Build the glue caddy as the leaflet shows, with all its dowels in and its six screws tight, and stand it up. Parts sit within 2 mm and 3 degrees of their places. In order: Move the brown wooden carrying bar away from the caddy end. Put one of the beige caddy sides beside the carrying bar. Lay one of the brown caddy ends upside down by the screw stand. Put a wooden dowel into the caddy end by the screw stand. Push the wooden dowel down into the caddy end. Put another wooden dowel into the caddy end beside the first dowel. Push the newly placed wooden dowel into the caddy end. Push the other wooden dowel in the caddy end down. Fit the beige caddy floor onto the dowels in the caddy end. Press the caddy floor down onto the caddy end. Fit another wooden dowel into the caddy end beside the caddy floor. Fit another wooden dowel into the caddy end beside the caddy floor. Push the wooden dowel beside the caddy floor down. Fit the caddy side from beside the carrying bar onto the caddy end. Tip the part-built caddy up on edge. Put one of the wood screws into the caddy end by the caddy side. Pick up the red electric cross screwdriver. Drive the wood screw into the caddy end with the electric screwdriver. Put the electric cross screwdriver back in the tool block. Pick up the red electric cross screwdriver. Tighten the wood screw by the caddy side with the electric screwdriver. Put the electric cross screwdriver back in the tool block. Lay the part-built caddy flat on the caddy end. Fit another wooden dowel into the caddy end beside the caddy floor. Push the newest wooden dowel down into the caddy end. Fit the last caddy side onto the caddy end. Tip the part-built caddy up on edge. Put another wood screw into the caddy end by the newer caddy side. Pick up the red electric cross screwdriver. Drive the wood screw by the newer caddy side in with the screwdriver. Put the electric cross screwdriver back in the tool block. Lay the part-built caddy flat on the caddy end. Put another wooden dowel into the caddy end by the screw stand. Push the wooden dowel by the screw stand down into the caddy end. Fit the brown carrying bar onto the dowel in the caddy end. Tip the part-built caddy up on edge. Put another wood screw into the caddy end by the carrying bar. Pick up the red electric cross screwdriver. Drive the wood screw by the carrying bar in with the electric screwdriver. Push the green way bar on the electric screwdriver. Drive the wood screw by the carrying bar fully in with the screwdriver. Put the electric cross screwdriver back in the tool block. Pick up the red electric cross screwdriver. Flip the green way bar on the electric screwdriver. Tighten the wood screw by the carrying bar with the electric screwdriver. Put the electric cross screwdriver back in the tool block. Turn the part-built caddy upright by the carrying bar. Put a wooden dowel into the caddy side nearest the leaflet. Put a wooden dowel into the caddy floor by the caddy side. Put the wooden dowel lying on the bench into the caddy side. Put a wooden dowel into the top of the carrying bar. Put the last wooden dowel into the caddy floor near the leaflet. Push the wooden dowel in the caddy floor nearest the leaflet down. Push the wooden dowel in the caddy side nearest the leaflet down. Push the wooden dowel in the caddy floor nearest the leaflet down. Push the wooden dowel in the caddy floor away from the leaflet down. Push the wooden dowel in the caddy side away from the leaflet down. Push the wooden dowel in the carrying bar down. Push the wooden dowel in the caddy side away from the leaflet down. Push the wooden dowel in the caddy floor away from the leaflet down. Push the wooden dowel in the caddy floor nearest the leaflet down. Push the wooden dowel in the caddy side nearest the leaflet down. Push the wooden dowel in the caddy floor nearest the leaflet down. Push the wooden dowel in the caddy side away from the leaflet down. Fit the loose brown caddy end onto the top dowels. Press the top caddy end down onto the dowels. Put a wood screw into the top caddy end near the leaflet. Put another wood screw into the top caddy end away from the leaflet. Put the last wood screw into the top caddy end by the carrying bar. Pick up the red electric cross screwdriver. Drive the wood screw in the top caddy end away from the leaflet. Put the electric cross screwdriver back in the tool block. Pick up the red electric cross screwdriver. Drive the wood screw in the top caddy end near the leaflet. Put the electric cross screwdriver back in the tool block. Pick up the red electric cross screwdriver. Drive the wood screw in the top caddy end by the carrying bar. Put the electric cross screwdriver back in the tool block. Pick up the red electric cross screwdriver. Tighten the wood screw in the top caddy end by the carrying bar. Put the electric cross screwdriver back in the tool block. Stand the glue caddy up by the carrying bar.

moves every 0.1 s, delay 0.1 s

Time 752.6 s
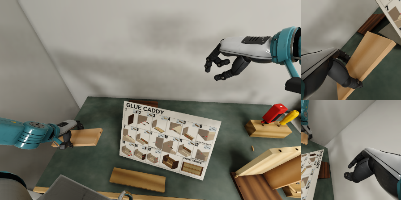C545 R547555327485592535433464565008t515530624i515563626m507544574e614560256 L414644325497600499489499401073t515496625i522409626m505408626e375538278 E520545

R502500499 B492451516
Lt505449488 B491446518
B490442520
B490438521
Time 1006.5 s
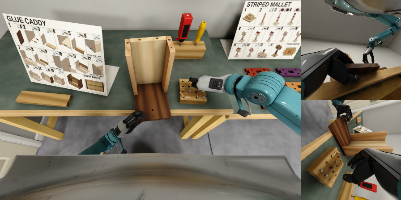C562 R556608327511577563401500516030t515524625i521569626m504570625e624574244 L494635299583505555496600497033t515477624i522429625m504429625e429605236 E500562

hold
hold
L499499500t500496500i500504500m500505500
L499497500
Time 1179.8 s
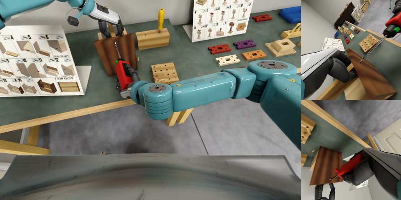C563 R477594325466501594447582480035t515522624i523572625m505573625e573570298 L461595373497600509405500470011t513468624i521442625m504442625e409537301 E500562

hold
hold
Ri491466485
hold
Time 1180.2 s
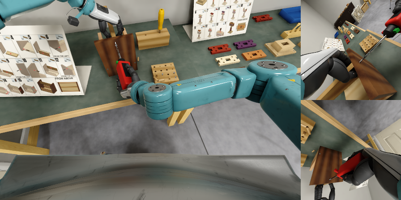C563 R477594325466501594447582479035t514522624i528570625m507574625e573570298 L461595373497600509405500470011t513468624i521442625m504442625e409537301 E500562

hold
Rt510547478i496467486
hold
hold
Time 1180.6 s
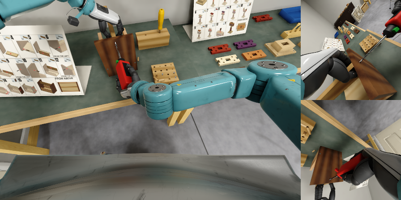C563 R477594325466501594447582480035t517522624i521572625m504572625e573570298 L461595373497600509405500470011t513468624i521442625m504442625e409537301 E500562

Rt506547478i500467487
hold
Rt503547478i503469489m502485495 Lt509455473i499527486
Rt500547478i506470490
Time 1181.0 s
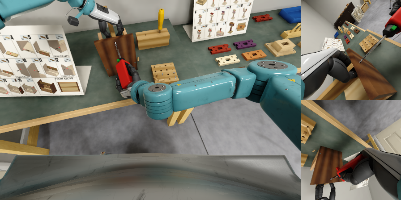C563 R477594325466501594446582480033t523522624i516572625m503569624e573570298 L461595373497600509405500470011t514468624i520442625m504442625e409537301 E500562

hold
Rt499546478i499466487m500486495
hold
hold
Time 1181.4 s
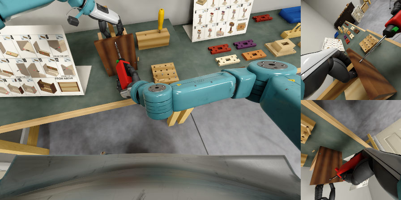C563 R477594325466501594447582480034t518522624i519572625m505572625e573570298 L461595373497600509405500470011t514468624i520442625m504442625e410537301 E500562

hold
hold
Rt503546479i501467488m500483494
hold
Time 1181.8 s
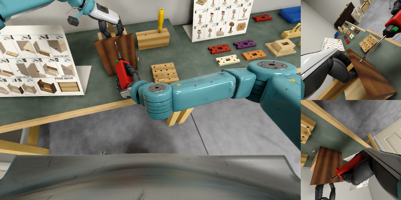C563 R477594325466501594447582480034t518522624i517572625m505572625e573570298 L461595373497600509405500470011t514468624i520442625m504442625e410537301 E500562

hold
R498499505
hold
R499499506t502546479
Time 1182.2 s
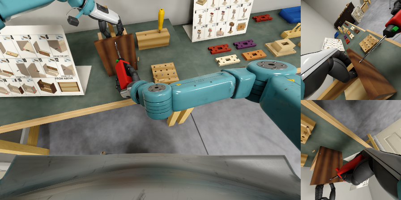C563 R477594325466501594446582480034t518522624i516572625m504571625e573570298 L461595373497600509405500470011t514468624i520442625m504442625e409537301 E500562

hold
R499499507
hold
R499498507t502546479
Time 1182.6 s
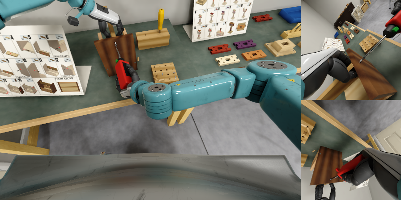C563 R477594326466501594447582480034t515522624i516572625m504572625e573570298 L461595373497600509405500470011t514468624i520442625m504442625e409537301 E500562

R499498508
L502499497
hold
hold
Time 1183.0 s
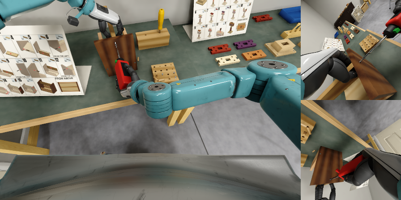C563 R477594326466502594447582479035t509523623i516572625m504574625e573570298 L461595373497600509405500470011t514468624i520442625m504442625e409537301 E500562

Rt510545480m501480493
R499498507
hold
hold
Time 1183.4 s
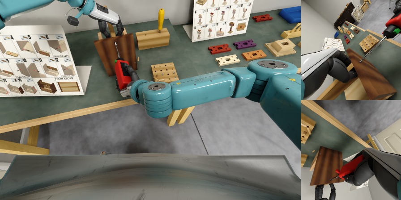C563 R477594326466502594447582479035t508523623i517572625m505574625e573570298 L461595373497600509405500470011t514468624i520442625m504442625e409537301 E500562

Rt512545480i503467488
hold
hold
hold
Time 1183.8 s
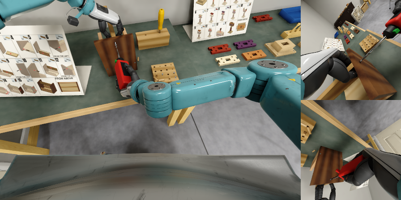C563 R477594326466502594447582479035t510523623i516572625m504574625e573570298 L461595373497600509405500470011t514468624i520442625m504442625e409537301 E500562

hold
hold
Rt512545479 Lt510455473
hold
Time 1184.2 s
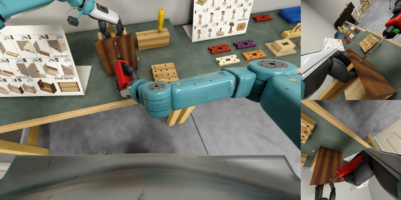C563 R477594326466501594447582479035t510523623i517572625m505574625e573570298 L461595373497600509405500470011t514468624i520442625m504442625e410537301 E500562

hold
hold
hold
hold
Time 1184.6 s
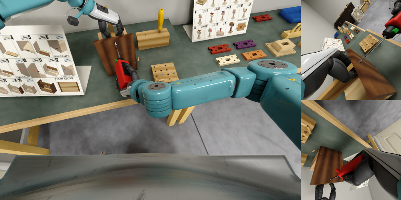C563 R477594326466501594447582480035t513523624i517572625m505573625e573570298 L461595373497600509405500470011t514468624i520442625m504442625e410537301 E500562

hold
hold
hold
hold
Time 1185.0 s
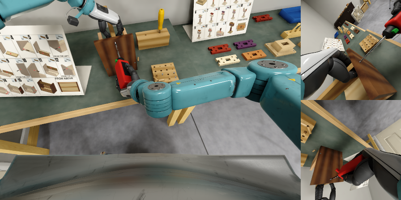C563 R477594326466501594447582480035t513522624i516572625m505573625e573570298 L461595373497600509405500470011t514468624i520442625m504442625e410537301 E500562

hold
hold
hold
Rt509546479i504467487m500482493
